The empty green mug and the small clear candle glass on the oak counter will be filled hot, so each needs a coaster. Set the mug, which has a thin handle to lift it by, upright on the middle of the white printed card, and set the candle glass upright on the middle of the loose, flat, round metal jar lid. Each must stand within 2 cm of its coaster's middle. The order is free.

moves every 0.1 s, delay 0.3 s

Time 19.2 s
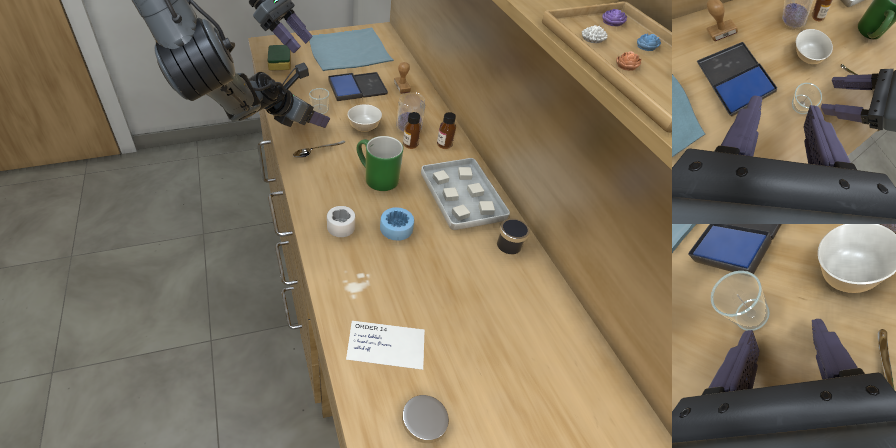C547 R482690522556565552568500427045e442598425 L473659556566566464452500412048e392573636

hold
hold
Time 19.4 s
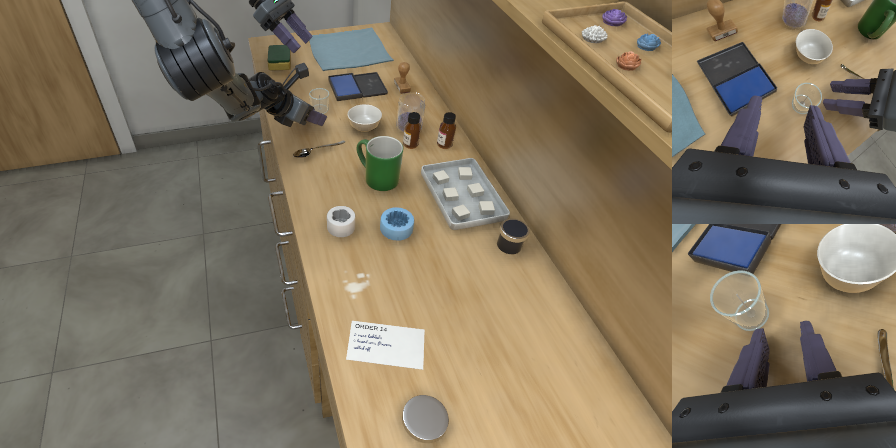C547 R482690522556565552568500427035e442598425 L474659556566566464452500412048e392573636

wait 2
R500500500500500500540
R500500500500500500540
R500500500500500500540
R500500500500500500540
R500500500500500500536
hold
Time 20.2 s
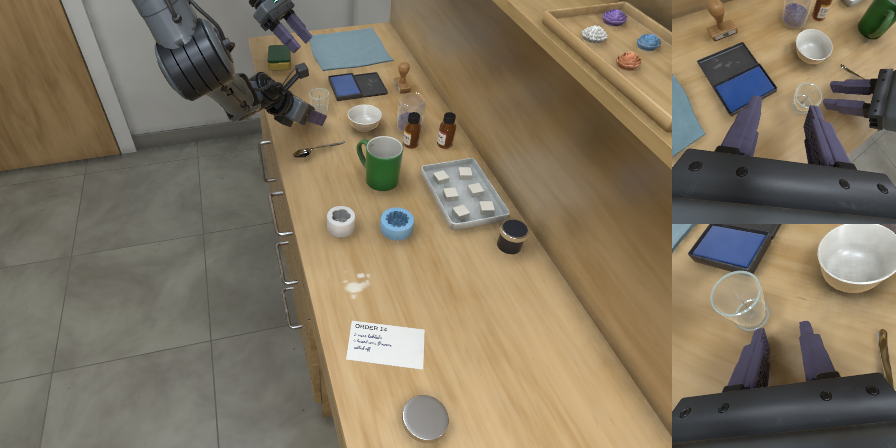C547 R482690522556565552568500427034e442598425 L474659556566566464452500412048e392573636

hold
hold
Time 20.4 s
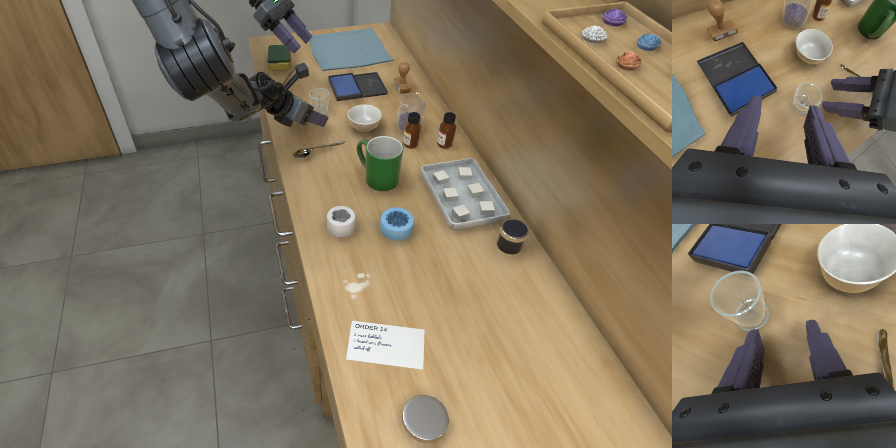C547 R482690522556565552568500427054e442598425 L474659556566566464452500412048e392573636

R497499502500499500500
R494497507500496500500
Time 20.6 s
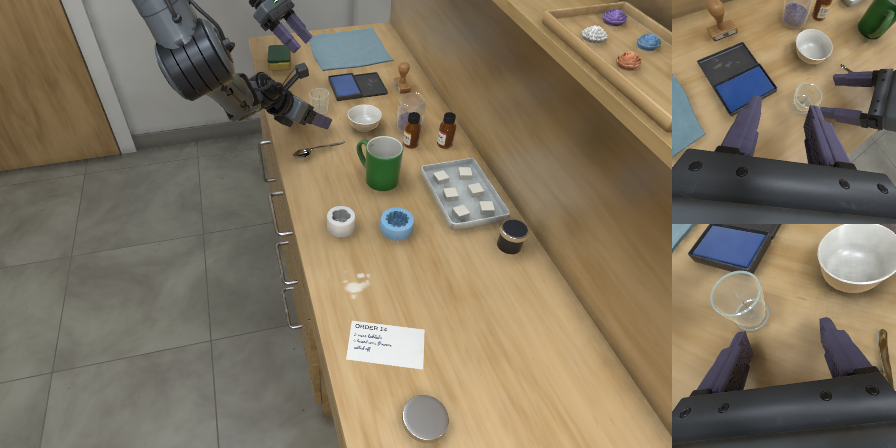C547 R482690522556565552568500427074e442598425 L474659556566566464452500412048e392573636

R492496514500494500500
R494496522500492500500
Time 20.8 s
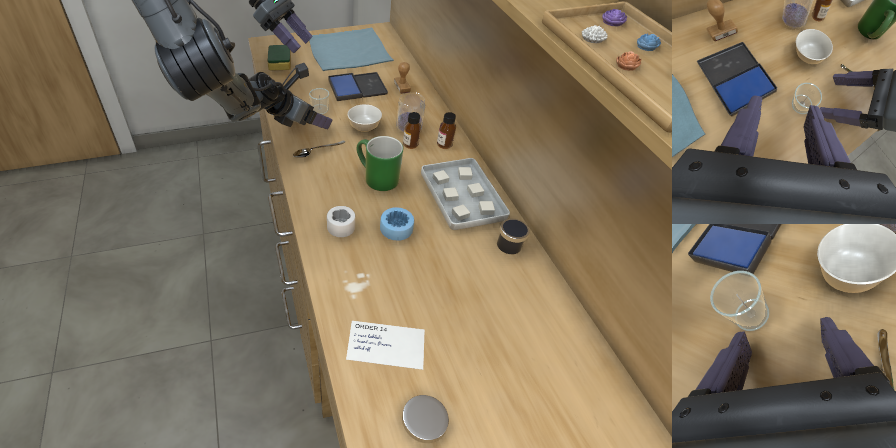C547 R482690522556565552568500427076e442598425 L474659556566566464452500412048e392573636

R501498527500492500500
R511501528500494500500
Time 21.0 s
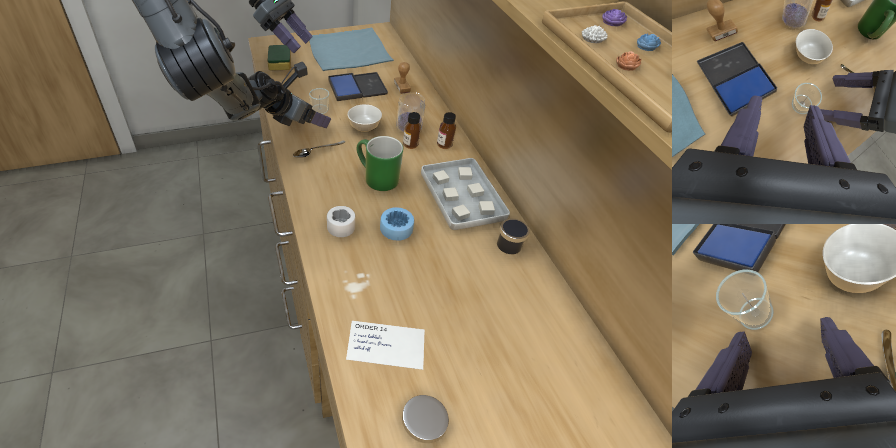C547 R481689523554565553570500429076e443598425 L473659556566566464452500412048e392573636

R515503523
R513503518
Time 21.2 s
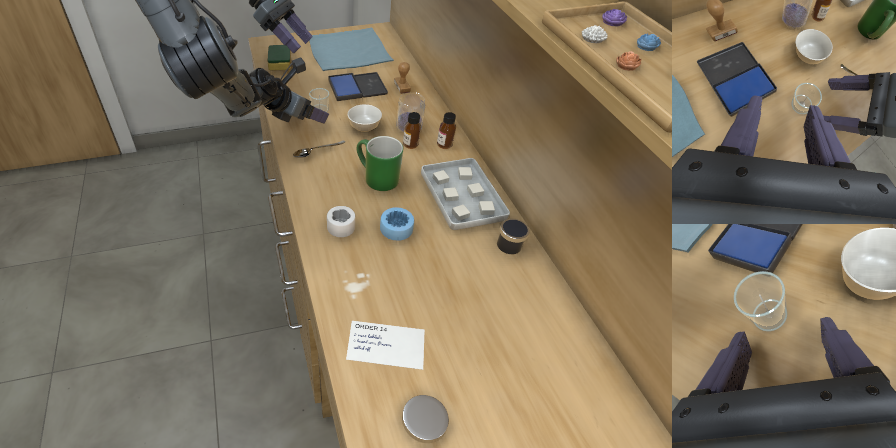C547 R479688529550565557575500434076e445598429 L473659556566566464452500412048e392573636

R509503512
R507501508
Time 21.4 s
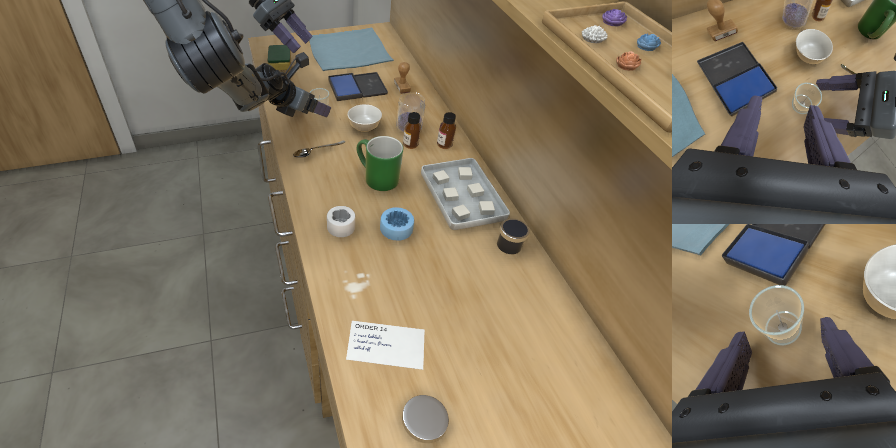C547 R483689535548565559578500437076e446598434 L474659556566566464452500412048e392573636

R505500504
R502500502
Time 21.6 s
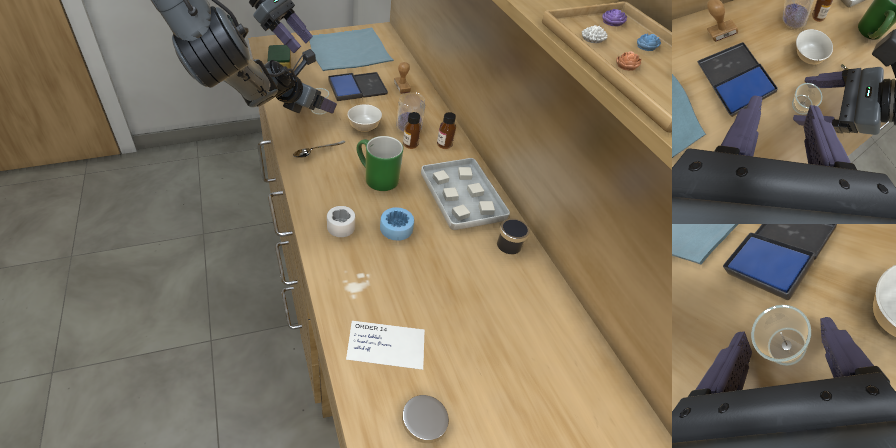C547 R485690539548565559578500437076e447598437 L474659556566566464452500412048e392573636

hold
hold
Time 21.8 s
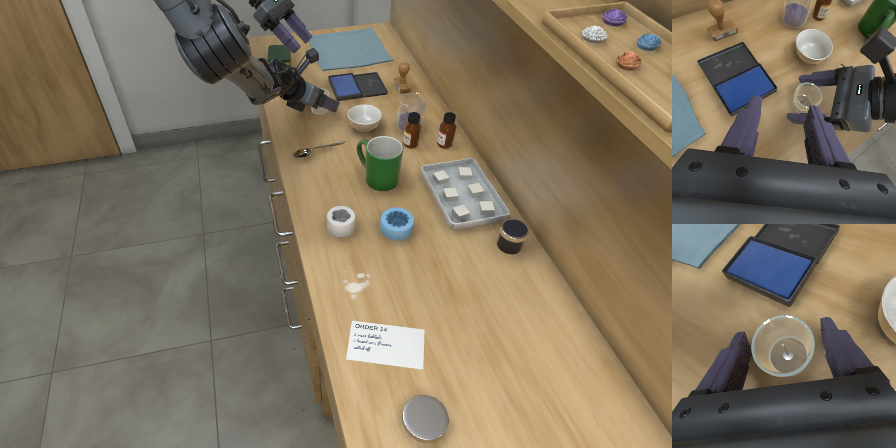C547 R486690540548565559578500437076e447598438 L473659556566566464452500412048e392573636

R500500500500500500460
R500500500500500500460
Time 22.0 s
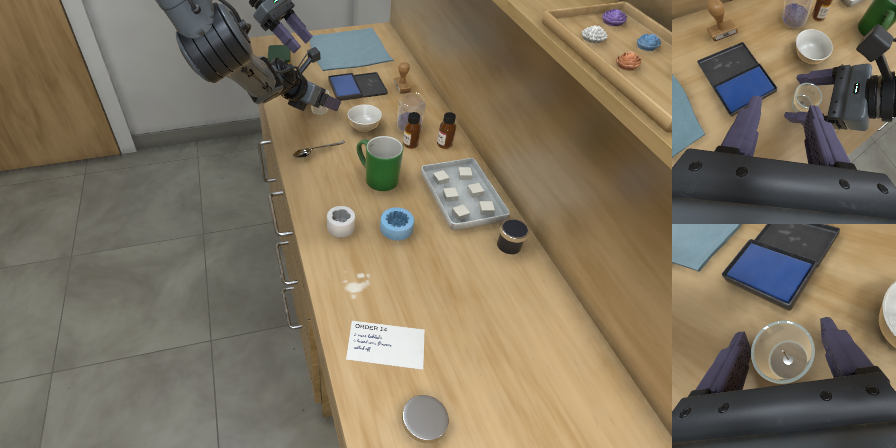C547 R487690540548565559578500437076e447598439 L473659556566566464452500412048e392573636

R500500500500500500460
hold
R500500499500500500461
hold
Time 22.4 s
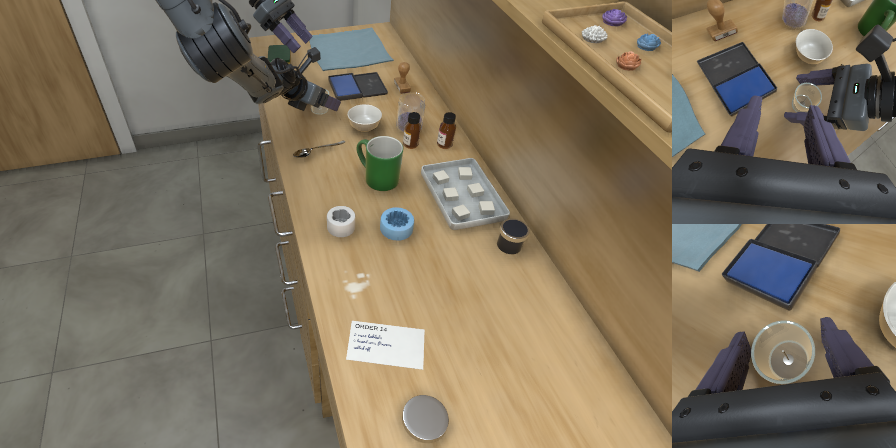C547 R487690540548565559578500437076e447598439 L474659556566566464452500412048e392573636

hold
hold
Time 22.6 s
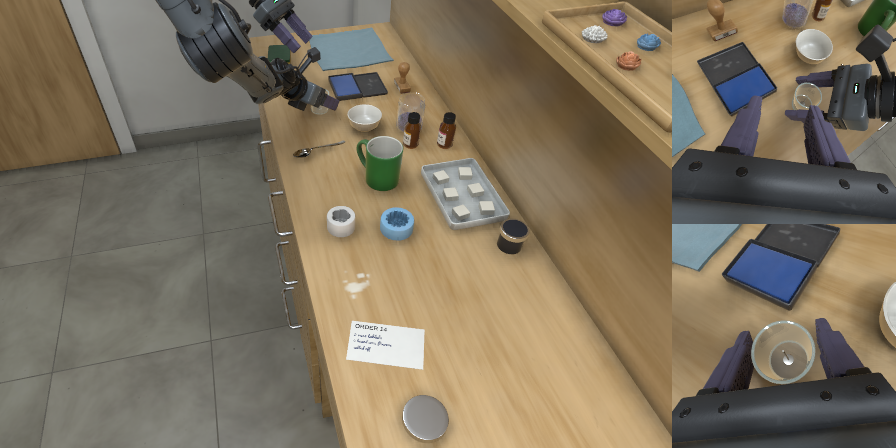C547 R487690540548565559578500437054e447598439 L474659556566566464452500412048e392573636

hold
hold
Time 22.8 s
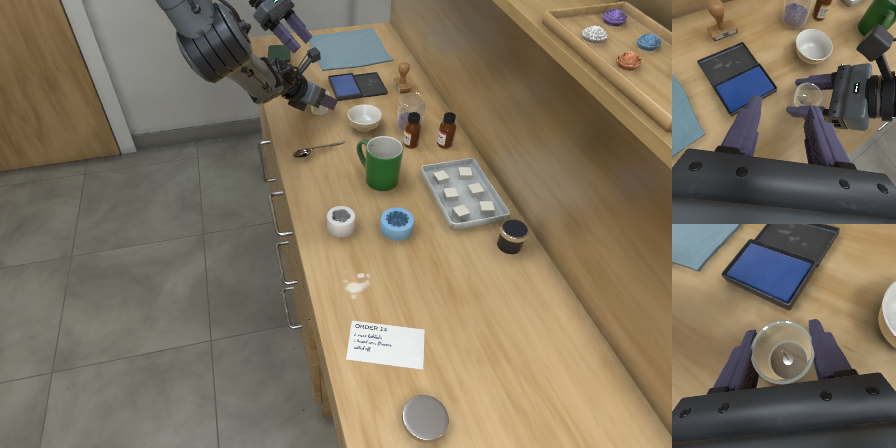C547 R487690540548565559578500437053e447598439 L474659556566566464452500412048e392573636

R500494500
R500487499
R501478497
R500471494
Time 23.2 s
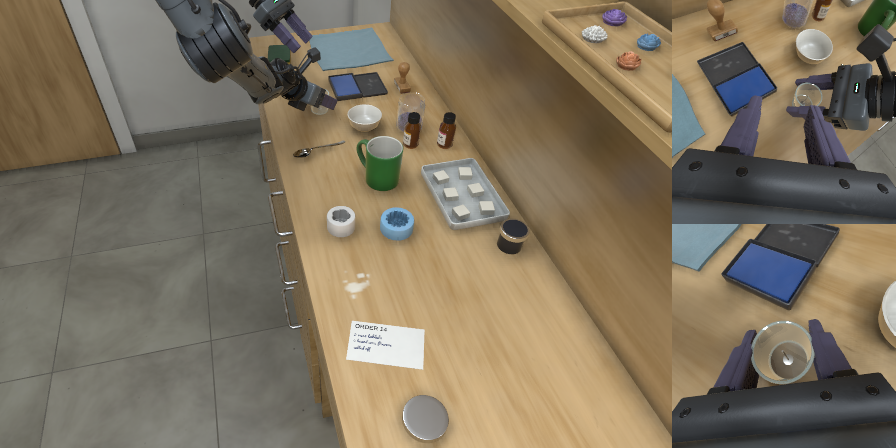C547 R487690540548565559578500437053e447598439 L474659556566566464452500412048e392573636

R498465488500501500500
R496463481500502500500
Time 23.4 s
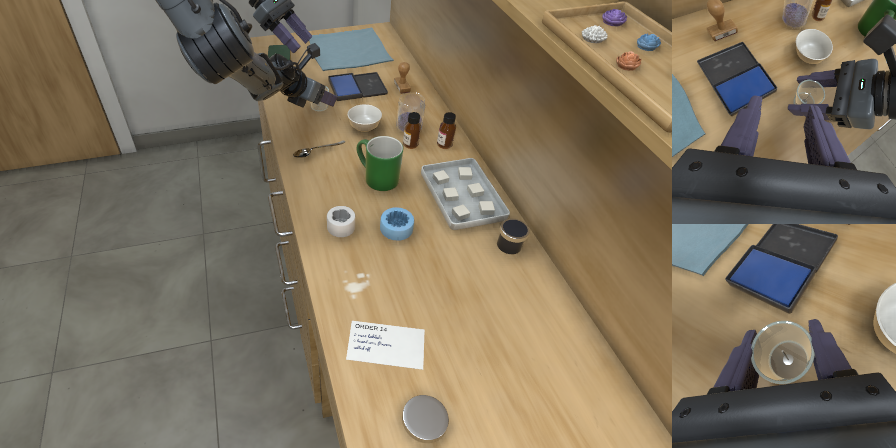C547 R487684540548565559578500437053e449597435 L473659556566566464452500412048e392573636

R493468472500503500500
R490475465500503500500
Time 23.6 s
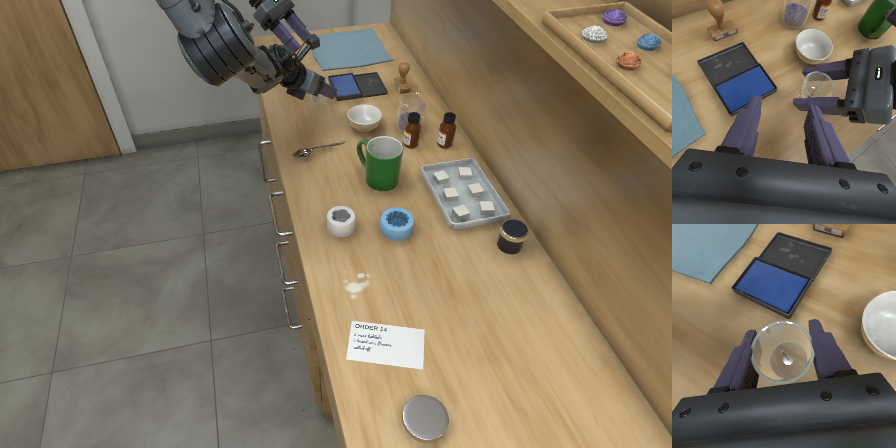C547 R487679538548565559577500437053e450596432 L474659556566566464452500412048e392573636

R486483460500502500500
R486489458500502500500
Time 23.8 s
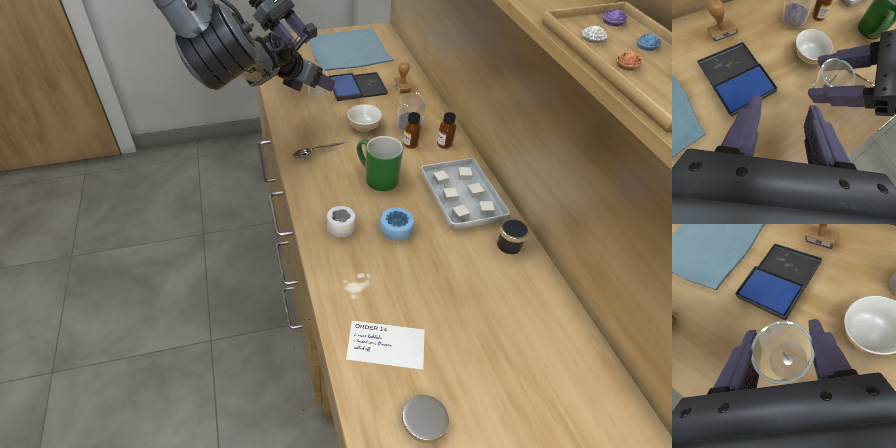C547 R485669531550565557576500435053e451591421 L474659556566566464452500412048e392573636

R488492461500503500500
R489493467
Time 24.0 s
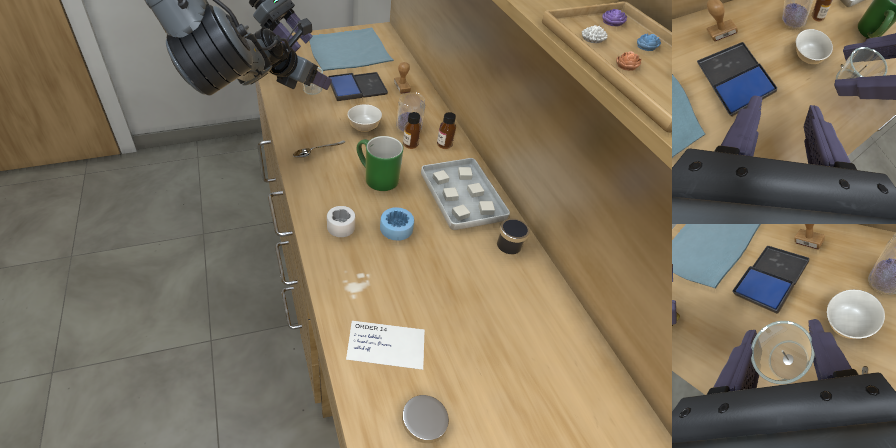C547 R482665522550565557575500434053e450588412 L474659556566566464452500412048e392573636

R490494473500502500500
R493495479
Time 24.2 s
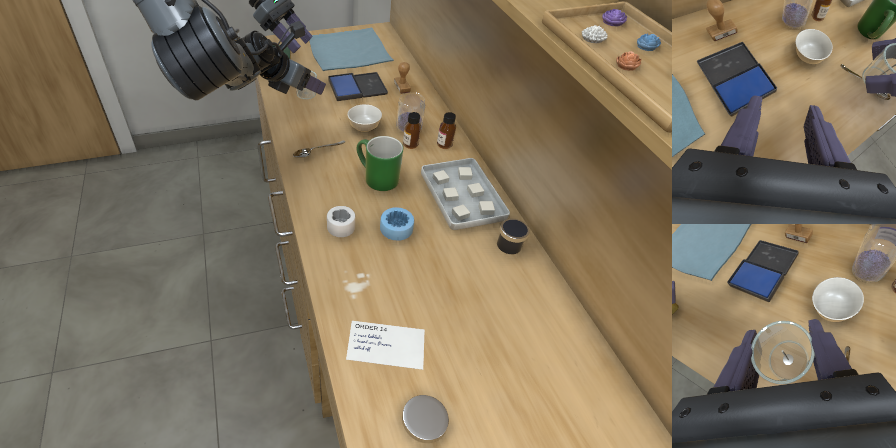C547 R479663514552565555573500432053e448585405 L473659556566566464452500412048e392573636

R496498489
hold
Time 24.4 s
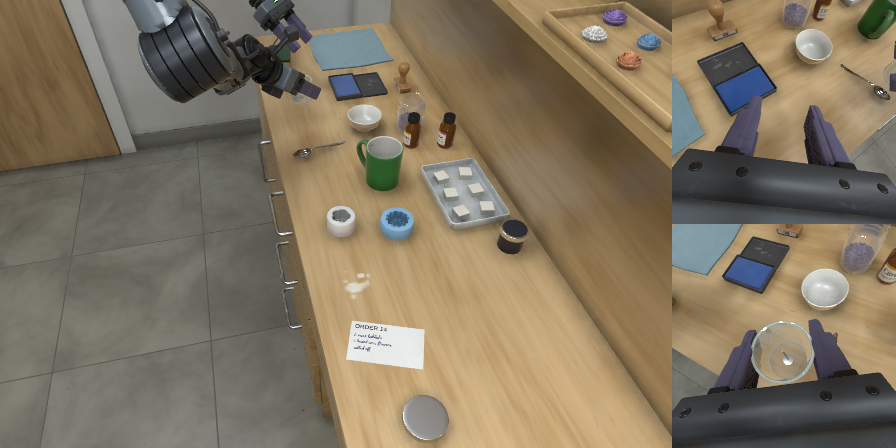C547 R477662509552565555573500431053e447584402 L473659556566566464452500412048e392573636

R500500500
hold
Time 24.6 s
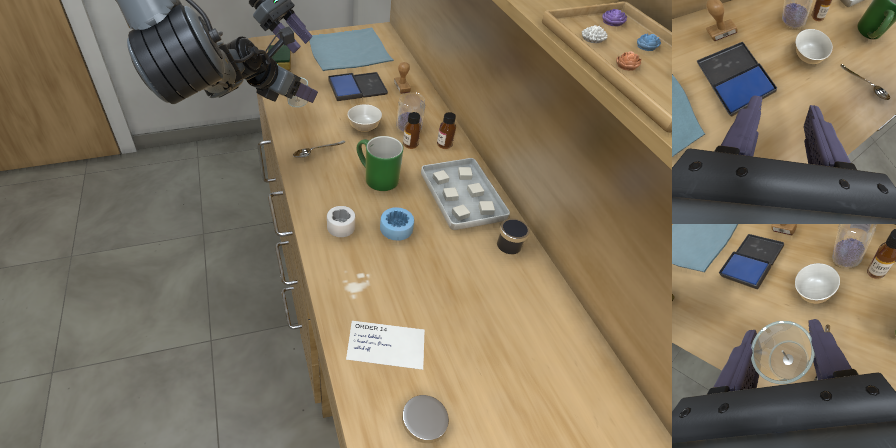C547 R476661504552565554572500431053e445581398 L473659556566566464452500412048e392573636

hold
hold
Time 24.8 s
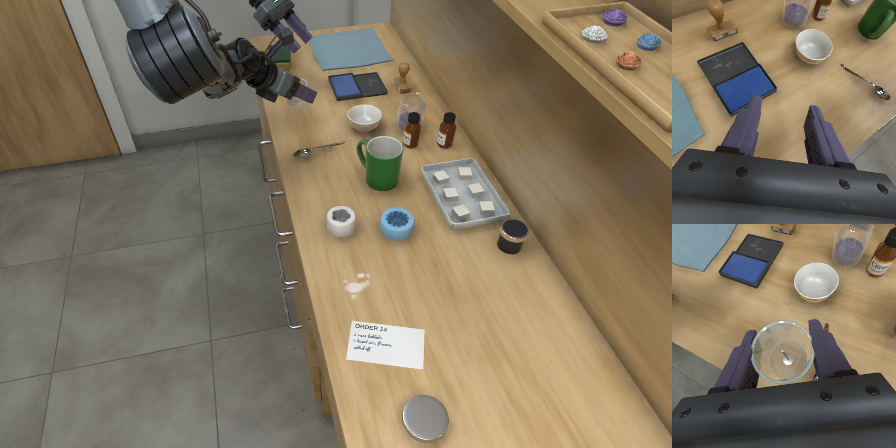C547 R476661504552565555572500431053e445581398 L474659556566566464452500412048e392573636

B501497498
B503488493
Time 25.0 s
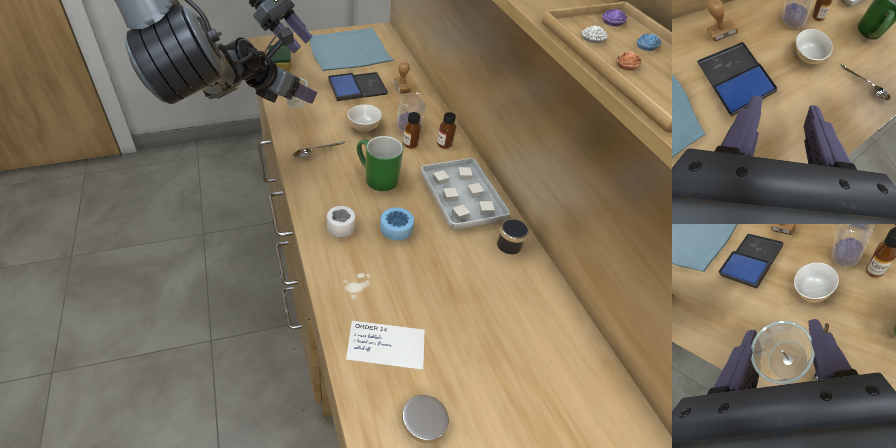C547 R476661504552565554572500431053e445581397 L473659556566566464452500412048e392573636

B507476486
B511463480
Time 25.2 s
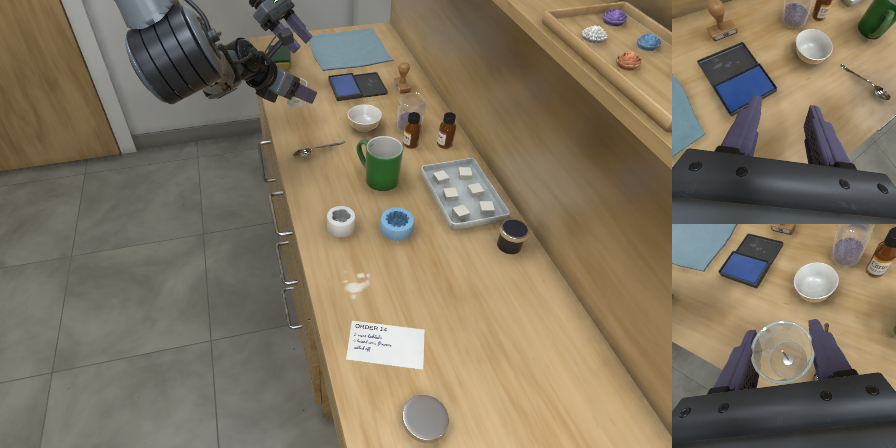C547 R476661504553565554572500431053e445581397 L474659556566566464452500412048e392573636

B513453474
B515446469
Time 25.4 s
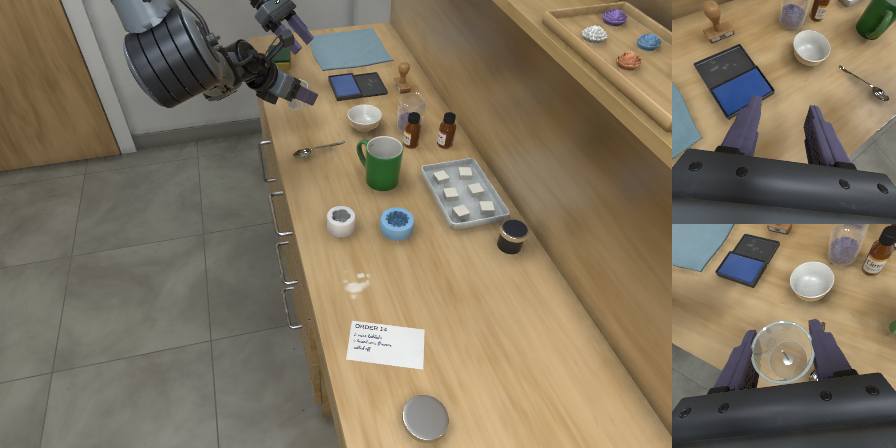C547 R477661501553565554571500430053e445581395 L475659552565566463451500413048e394573634

B516442467
B516440466
